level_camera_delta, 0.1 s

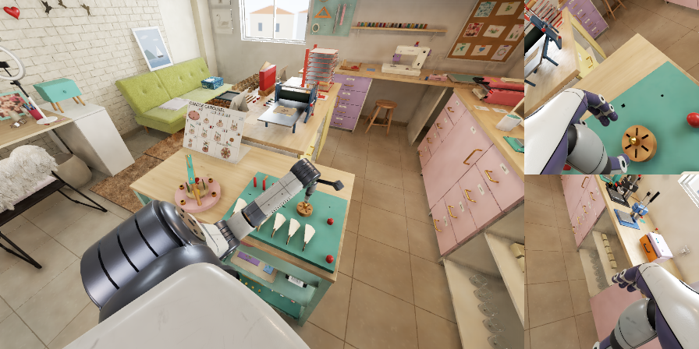R 446 296 104, 0 100 0, 93 0 38, 96, tips 15 -12 123, 21 106 124, 4 106 125, -13 107 122, -28 104 102. L 189 573 515, 1 100 1, -43 1 -90, 48, tips 15 -15 124, 24 -78 125, 6 -78 125, -10 -40 66, -22 -39 60. Head 51 42. Camera 718, 0 67 74, 100 0 0

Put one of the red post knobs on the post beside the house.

R500500500500500500500 L554533474500488500501t500500500i500501500m500500500r500500500l500500499
